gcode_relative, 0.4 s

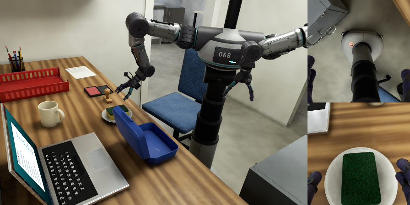R 165 -444 860, 52 -56 -64, -74 -68 0, 76, tips 0 -44 96, 8 43 97, -8 43 97. L 261 52 986, 0 0 -100, 0 -100 0, 83, tips 0 50 96, 8 -49 97, -8 -49 97. Camera 1062 -138 1341, -87 -14 -48, -20 98 7

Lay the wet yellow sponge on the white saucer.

T1 G91 G1 X-1.0 Y1.5 Z6.0 A0.0 B0.0 C0.0 S76.1
